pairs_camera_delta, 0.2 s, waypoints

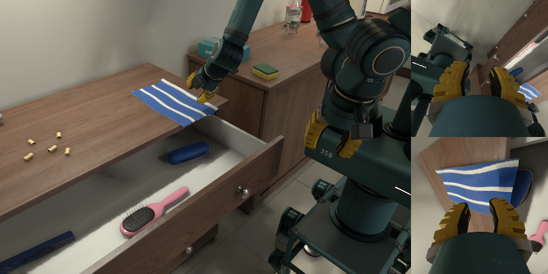R -25 -144 990, -43 38 82, 55 83 -10, 36. L 232 14 594, -11 74 66, -95 -27 15, 37. Camera 1365, 1 -81 -59

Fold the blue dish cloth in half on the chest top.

R: position x=+22 y=+36 z=-9 rotation rx=+6.8 ry=-4.0 rz=+5.6 grip=-2 | L: position x=+0 y=+0 z=+0 grip=-2
